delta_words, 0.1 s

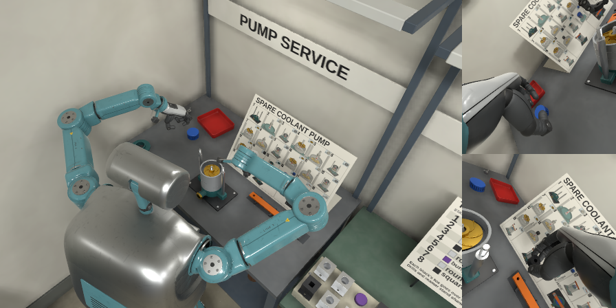R 94 1075 836, 0 100 -1, 41 1 91, 17, tips 15 29 124, 24 62 126, 6 61 125. L -193 1066 1057, 0 100 0, -90 0 -43, 18, tips 17 -24 107, 17 -70 108, 6 -44 74. Base. Camera 1240, 2 76 65, 100 -3 0

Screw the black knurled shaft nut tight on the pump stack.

R left 28 up 20 away 16 tipaway 1 ccw 9 close 15t502513496i498490497m500496498 L right 0 close 1t500500500i500501499m500500500 B500500500
